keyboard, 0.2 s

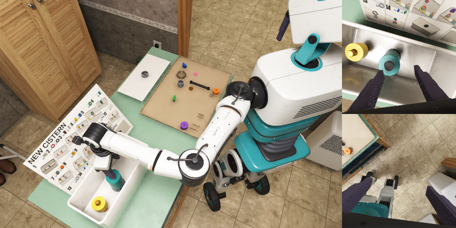R 557 670 884, 0 100 0, 96 0 30, 128. L -226 857 324, 0 100 0, 4 0 100, 70. Base. Camera 1849, 0 83 55, 100 0 0

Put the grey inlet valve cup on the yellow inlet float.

L> d18 r18 w38
